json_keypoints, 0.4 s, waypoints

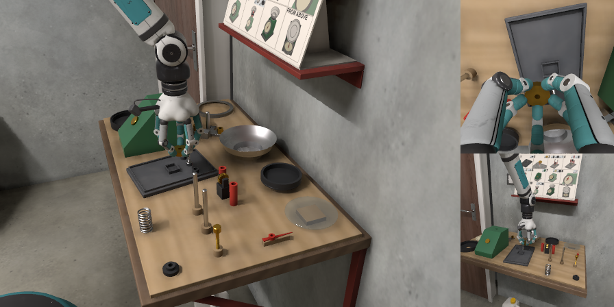R 586 -250 101, 0 0 -100, 92 39 0, 33, tips 0 -24 146, 23 -8 146, 15 20 146, -14 20 146, -23 -8 146. Base. Camera 205 -1087 604, 46 73 -50, 84 -54 -1
{"arm": {"points": [586.0, -249.5, 221.0, 561.4, -260.3, 101.1, 610.5, -239.4, 101.0], "thumb": [0.0, -24.4, 145.7], "index": [22.7, -7.5, 146.5], "middle": [15.5, 20.4, 146.2], "ring": [-13.9, 19.6, 146.2], "little": [-22.7, -8.0, 146.2]}, "base": [0.0, 0.0, 0.000]}

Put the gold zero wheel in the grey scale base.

{"arm": {"points": [620.2, -221.4, 210.7, 603.5, -231.0, 90.7, 636.4, -210.4, 90.8], "thumb": [0.0, -15.9, 141.9], "index": [7.0, -2.6, 138.3], "middle": [5.5, 8.4, 138.9], "ring": [-5.9, 6.6, 139.2], "little": [-8.0, -2.7, 138.9]}}
